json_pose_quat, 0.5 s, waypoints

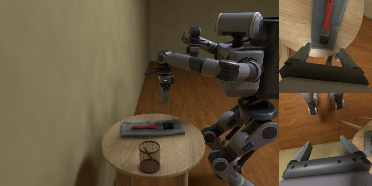R 311 -33 968, 0 0 -100, 0 100 0, 94. L 494 354 892, 0 2 -100, 14 -99 -2, 94. Camera 493 1407 1312, 11 -93 -35, -99 -11 -3
{"right": {"position": [0.311, -0.033, 0.968], "rotation": [0.000, 0.000, -1.000, 0.000], "gripper": 0.094}, "left": {"position": [0.494, 0.354, 0.892], "rotation": [0.010, -0.998, -0.070, -0.002], "gripper": 0.094}}

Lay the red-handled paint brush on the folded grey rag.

{"done": true}
